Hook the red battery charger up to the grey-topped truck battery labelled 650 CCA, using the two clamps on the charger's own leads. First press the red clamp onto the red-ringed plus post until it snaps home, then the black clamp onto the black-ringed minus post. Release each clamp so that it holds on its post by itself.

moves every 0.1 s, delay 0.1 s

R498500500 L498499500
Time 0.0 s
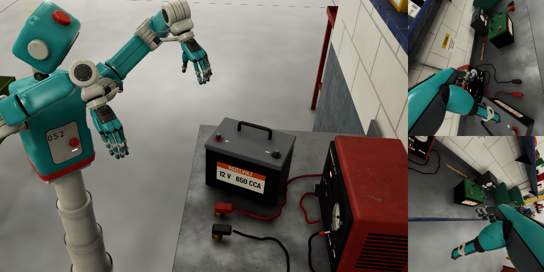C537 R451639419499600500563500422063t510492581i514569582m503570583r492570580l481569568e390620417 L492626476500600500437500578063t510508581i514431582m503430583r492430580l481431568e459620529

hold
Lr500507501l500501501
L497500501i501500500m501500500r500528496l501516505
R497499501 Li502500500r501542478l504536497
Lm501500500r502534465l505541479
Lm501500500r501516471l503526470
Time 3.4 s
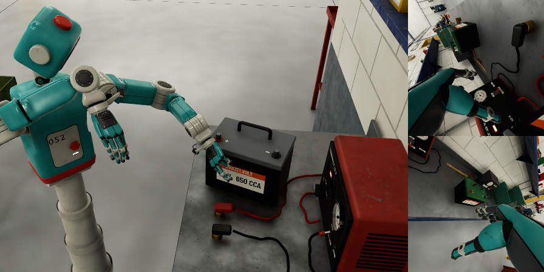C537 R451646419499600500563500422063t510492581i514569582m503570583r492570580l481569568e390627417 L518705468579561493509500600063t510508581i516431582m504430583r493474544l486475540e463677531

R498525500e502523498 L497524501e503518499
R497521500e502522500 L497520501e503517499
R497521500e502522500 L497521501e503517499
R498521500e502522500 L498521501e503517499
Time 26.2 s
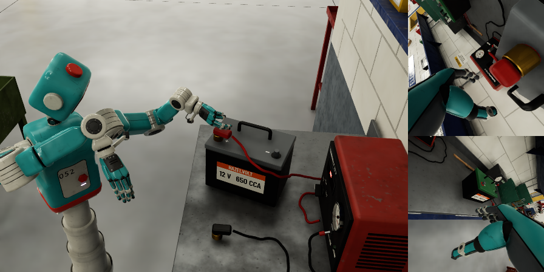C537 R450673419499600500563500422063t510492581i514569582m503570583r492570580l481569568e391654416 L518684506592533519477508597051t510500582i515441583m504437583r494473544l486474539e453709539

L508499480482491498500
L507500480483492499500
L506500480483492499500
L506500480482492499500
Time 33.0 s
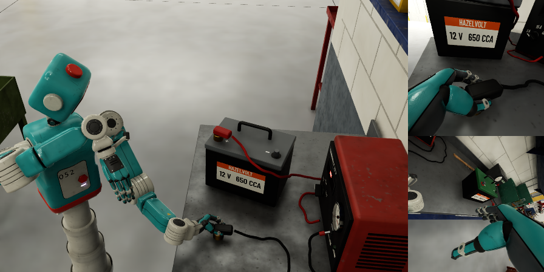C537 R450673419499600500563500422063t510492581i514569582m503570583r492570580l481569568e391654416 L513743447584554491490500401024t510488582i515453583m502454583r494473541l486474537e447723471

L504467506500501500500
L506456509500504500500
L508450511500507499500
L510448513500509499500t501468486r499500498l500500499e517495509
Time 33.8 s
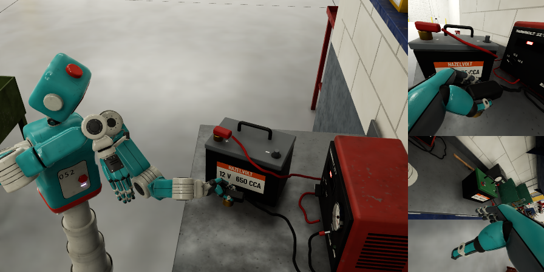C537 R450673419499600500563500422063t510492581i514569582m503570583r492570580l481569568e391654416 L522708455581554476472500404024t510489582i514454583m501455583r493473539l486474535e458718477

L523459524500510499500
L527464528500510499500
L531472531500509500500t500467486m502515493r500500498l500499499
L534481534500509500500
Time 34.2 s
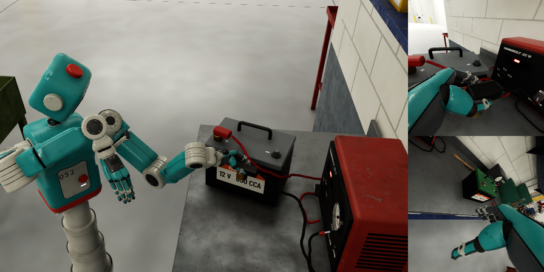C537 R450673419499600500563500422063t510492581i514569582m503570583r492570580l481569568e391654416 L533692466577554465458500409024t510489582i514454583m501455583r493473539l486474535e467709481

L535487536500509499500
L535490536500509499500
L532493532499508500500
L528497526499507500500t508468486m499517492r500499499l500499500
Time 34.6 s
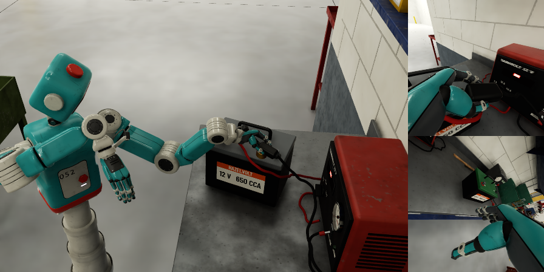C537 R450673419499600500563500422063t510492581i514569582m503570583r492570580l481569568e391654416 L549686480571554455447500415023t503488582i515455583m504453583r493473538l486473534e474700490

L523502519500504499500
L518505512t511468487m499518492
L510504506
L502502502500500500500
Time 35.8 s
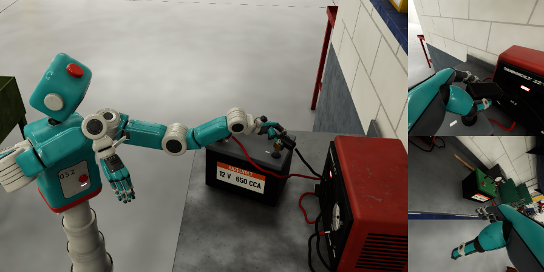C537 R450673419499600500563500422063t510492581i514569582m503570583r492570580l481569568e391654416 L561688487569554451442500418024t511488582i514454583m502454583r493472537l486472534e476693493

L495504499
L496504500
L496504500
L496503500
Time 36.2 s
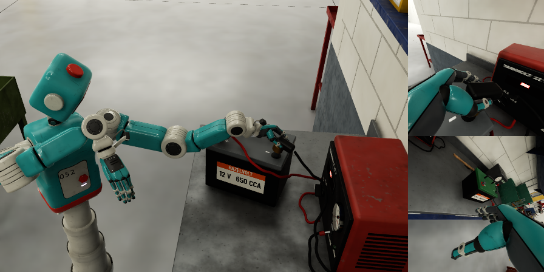C537 R450673419499600500563500422063t510492581i514569582m503570583r492570580l481569568e391654416 L560691486569554451442500418024t511488582i514453583m502454583r493472537l486472534e476695493

L496502500t502468486i499518493
L496502501
hold
L496502502499500500500
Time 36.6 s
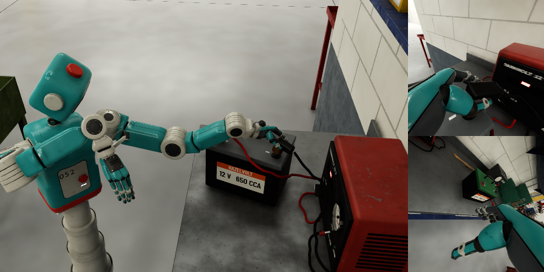C537 R450673419499600500563500422063t510492581i514569582m503570583r492570580l481569568e391654416 L560691486569553451442500418024t511488582i514454583m502454583r493472537l486472534e476695493

L495503503498500499500
L495503504496499497500t500468487m501516493
L497499501500500500500
hold
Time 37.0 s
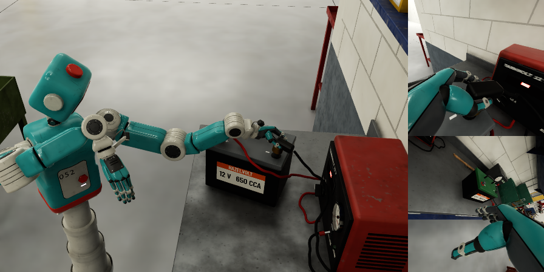C537 R450673419499600500563500422063t510492581i514569582m503570583r492570580l481569568e391654416 L559691487571550450443500418024t512488582i514454583m503454583r493472537l486472534e475697494

hold
hold
Lt501467486i500516494
hold
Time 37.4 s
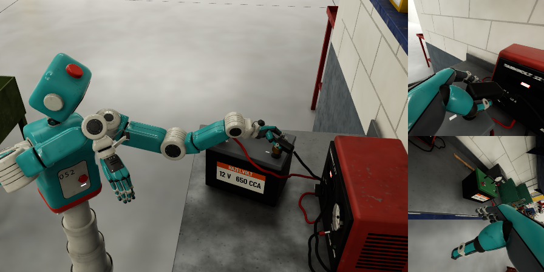C537 R450673419499600500563500422063t510492581i514569582m503570583r492570580l481569568e391654416 L560691487570552451442500418024t510489582i515454583m503454583r493472537l486472534e476696494

hold
hold
L497498500
hold
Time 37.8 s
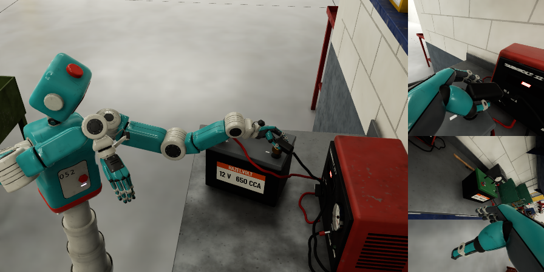C537 R450673419499600500563500422063t510492581i514569582m503570583r492570580l481569568e391654416 L560691487570552451442500418024t507488582i517455583m503454583r493472537l486472534e476696494

hold
Lt505467487i497515495
hold
L497499501499500498500t506467486
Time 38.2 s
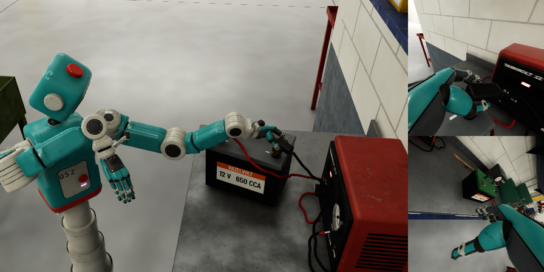C537 R450673419499600500563500422063t510492581i514569582m503570583r492570580l481569568e391654416 L560691487570552451442500418024t507489582i516455583m503454583r493472537l486472534e476696494

L496499502496500496500
L495500502494500495500
L495500502494500494500
L495500502495499494500t507467486
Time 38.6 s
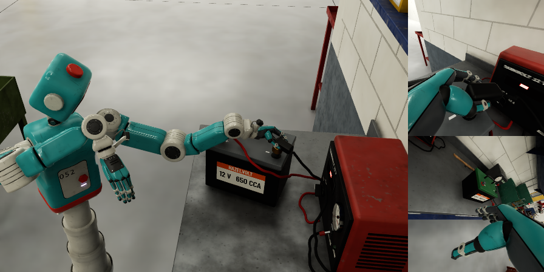C537 R450673419499600500563500422063t510492581i514569582m503570583r492570580l481569568e391654416 L559691487572545448442498418024t507489582i516455583m503454583r493472537l486472534e475700494

L495501502495498494500
L495501502495497495500
L495502502495496496500
L496502502497496497500
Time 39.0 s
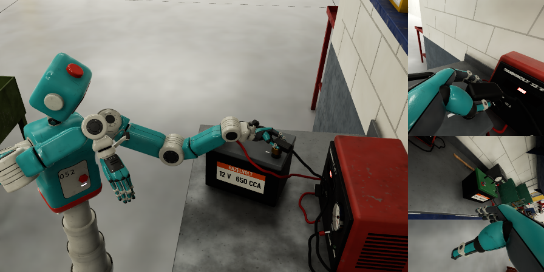C537 R450673419499600500563500422063t510492581i514569582m503570583r492570580l481569568e391654416 L558692488578535448445496416024t508488582i516455583m504454583r493472537l486472534e473704494

L496502501498495497500
L496503501499495498500t506467486i497516494
L496503501500495500500
hold
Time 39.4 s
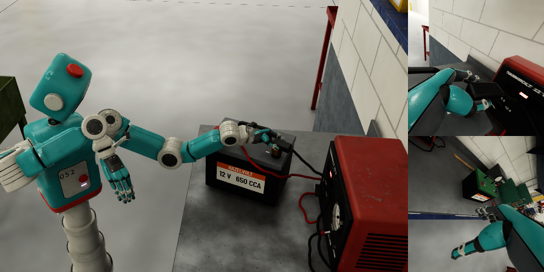C537 R450673419499600500563500422063t510492581i514569582m503570583r492570580l481569568e391654416 L558693488582532452450496413024t509488582i515454583m504454583r493472537l486472534e472706493

hold
hold
L496500500t507464483i500518493m500518492
L496501500t507463481i499519492m500519491
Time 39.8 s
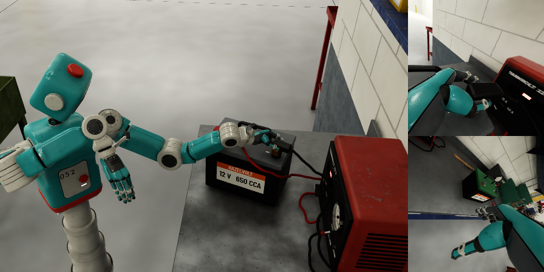C537 R450673419499600500563500422063t510492581i514569582m503570583r492570580l481569568e390654416 L558694488582533453452497412024t509488582i514454583m503454583r493472537l486472534e472706492

L497503501499499500500t507462480i498520491
L497504501
L496505500
L497504501
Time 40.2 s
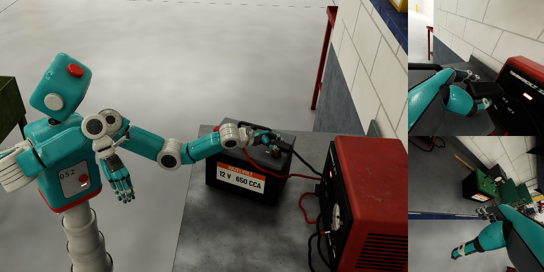C537 R450673419499600500563500422063t510492581i514569582m503570583r492570580l481569568e391654416 L558695488583532454452496412024t511488582i520455583m503454583r493472537l486472534e472707492

L498504501
L497504501
L497505501t502462481i491520491
L497505501
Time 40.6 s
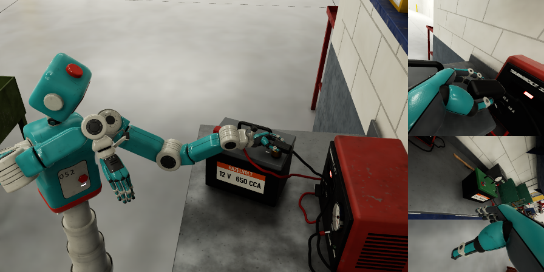C537 R450673419499600500563500422063t510492581i514569582m503570583r492570580l481569568e391654416 L558696488583532454452496412023t514488582i522455583m502454583r493472537l486472534e472707493

L497505501i492522490
L496504501
L496504501
Lt500464481i497522491m502520490
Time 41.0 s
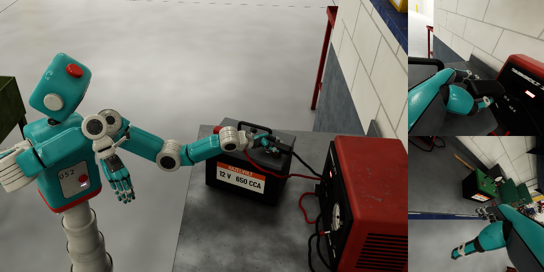C537 R450673419499600500563500422063t510492581i514569582m503570583r492570580l481569568e391654416 L558697488583532454452496412023t514487582i516454583m502454583r493472537l486472534e471708493

hold
hold
L497499501
L497496501t499464481
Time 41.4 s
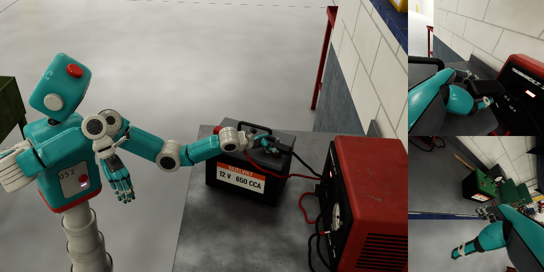C537 R450673419499600500563500422063t510492581i514569582m503570583r492570580l481569568e391654416 L558697488583532454452496412023t513487582i515453583m501454583r493472537l486472534e471708493

L497494501
L497493501m502521489
L497494501
hold
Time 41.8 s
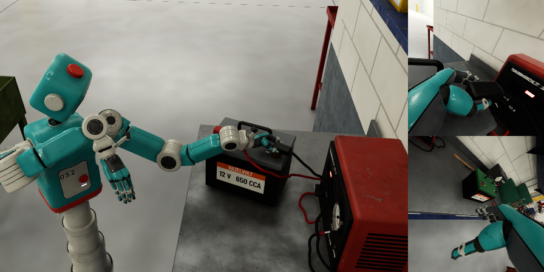C537 R451673419499600500563500422063t510492581i514569582m503570583r492570580l481569568e391654416 L558696488583533454453495412024t508488582i514455583m503454583r493472537l486472534e472707492

Li499519492m499518491
hold
L497498501
hold
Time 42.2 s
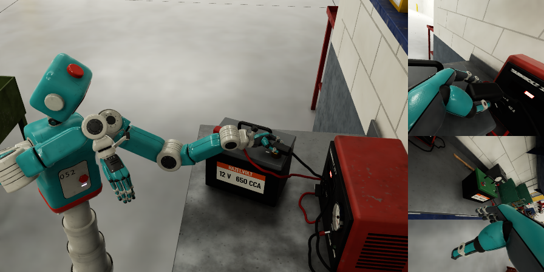C537 R450673419499600500563500422063t510492581i514569582m503570583r492570580l481569568e390654416 L558696488583532454453495412024t507489582i515455583m506455583r493472537l486472534e472707492

hold
hold
L497499501t507462482
hold
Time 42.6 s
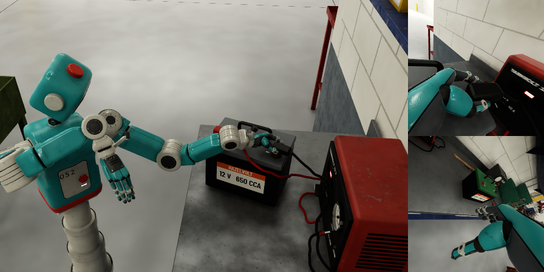C537 R450673419499600500563500422063t510492581i514569582m503570583r492570580l481569568e391654416 L558696488583532454453495412024t507489582i515455583m506455583r493472537l486472534e472707492

hold
hold
hold
hold
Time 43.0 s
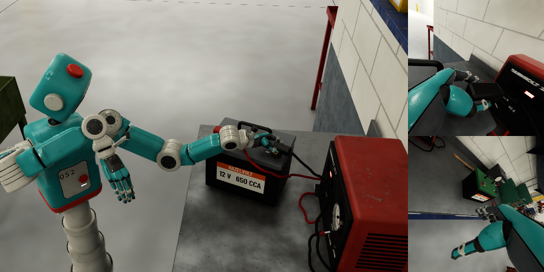C537 R450673419499600500563500422063t510492581i514569582m503570583r492570580l481569568e391654416 L558696488583532454453496412024t508489582i515455583m506455583r493472537l486472534e472707492

Lt507462481
hold
hold
Lt504476493i499511496m498511495
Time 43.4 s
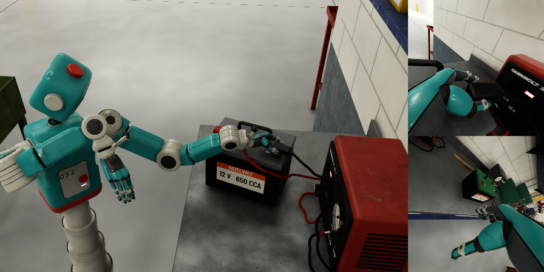C537 R450673419499600500563500422063t510492581i514569582m503570583r492570580l481569568e391654416 L558696488583532454453496412024t508489582i515455583m506455583r493472537l486472534e472707492

Lt500498500i500501500m500501500
Lt500502500i500498500m500498500
L497499500t500503500i500496500m501496500
Lt501506499i500491500m500491499r500500501l500500501
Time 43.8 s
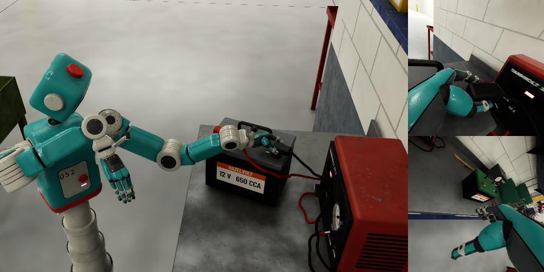C537 R450673419499600500563500422063t510492581i514569582m503570583r492570580l481569568e391654416 L558696488583532454453496412028t508492582i515454583m506453584r493472537l486472534e472707492

Lt501516499i500481500m500481499r500500502
Lt501512500i500485500m499485500r500501502l500501503
Lt501507500m498491500r500501504l500501502
Lt501500500l500501504
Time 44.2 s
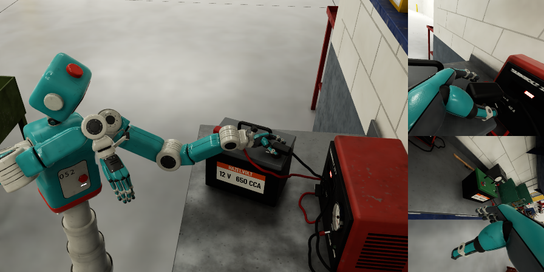C537 R450673419499600500563500422063t510492581i514569582m503570583r492570580l481569568e391654416 L558696488583532454453496412059t509505582i515437583m506436583r493473539l486473536e472707492

Lt501498500
L497493501l501501502
L495483503r500500501
L491472503r500500501
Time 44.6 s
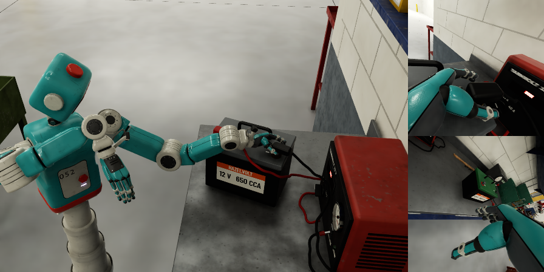C537 R450673419499600500563500422063t510492581i514569582m503570583r492570580l481569568e391654416 L558695488583532454453496412057t510503582i515436583m504435583r493473542l486474539e472706492

L485465503r500500501
L478463501r500500501
L470466499
L466471497
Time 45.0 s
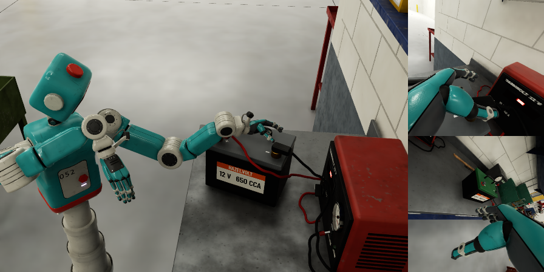C537 R450673419499600500563500422063t510492581i514569582m503570583r492570580l481569568e391654416 L551681489583532454453496412057t510503582i515436583m504435583r494473543l486475539e473704490

L468476497
L473480498
L478484499
L484489499
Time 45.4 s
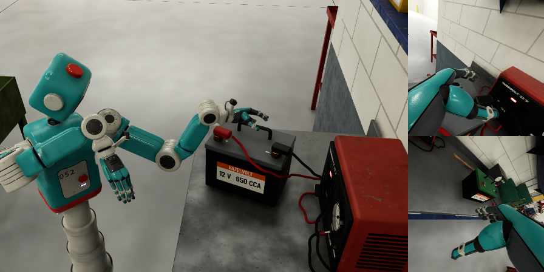C537 R450673419499600500563500422063t510492581i514569582m503570583r492570580l481569568e391654416 L539671488583532454453496412057t510503582i515436583m504435583r494473543l486475539e472704488

hold
hold
L498499500
hold
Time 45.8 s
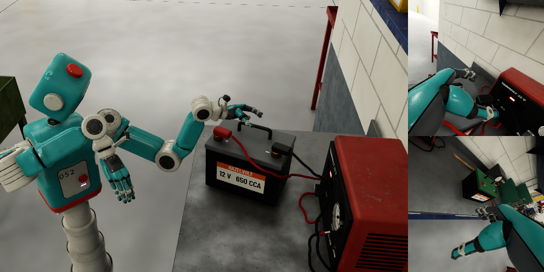C537 R450673419499600500563500422063t510492581i514569582m503570583r492570580l481569568e391654416 L537669488583532454453496412057t510503582i515436583m504435583r494473543l486475539e472703487

hold
hold
hold
hold
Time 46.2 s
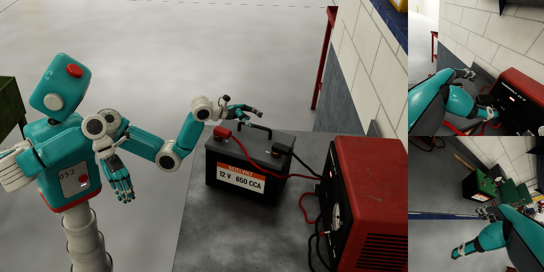C537 R450673419499600500563500422063t510492581i514569582m503570583r492570580l481569568e391654416 L537669488583532454453496412057t510503582i515436583m504435583r494473543l486475539e472703487

hold
hold
hold
hold
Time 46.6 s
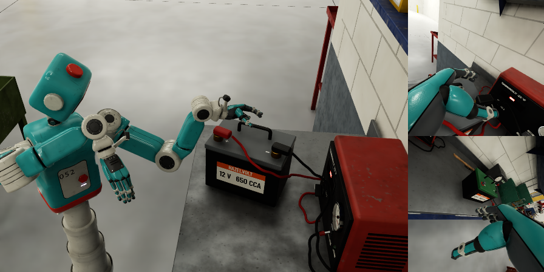C537 R450673419499600500563500422063t510492581i514569582m503570583r492570580l481569568e391654416 L537669488583532454453496412057t510503582i515436583m504435583r494473543l486475539e472703487

hold
hold
hold
hold
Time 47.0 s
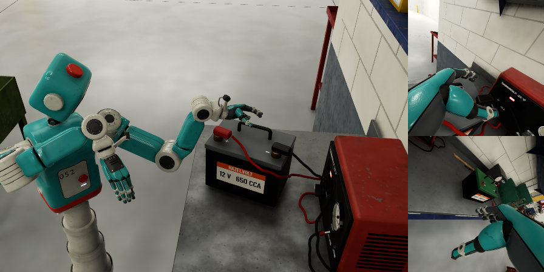C537 R450673419499600500563500422063t510492581i514569582m503570583r492570580l481569568e391654416 L537669488583532454453496412057t510503582i515436583m504435583r494473543l486475539e472703487

hold
hold
hold
hold
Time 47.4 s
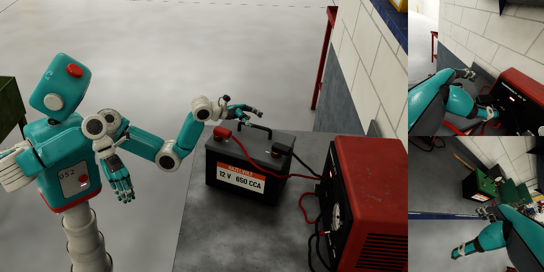C537 R450673419499600500563500422063t510492581i514569582m503570583r492570580l481569568e391654416 L537669488583532454453496412057t510503582i515436583m504435583r494473543l486475539e472703487

done
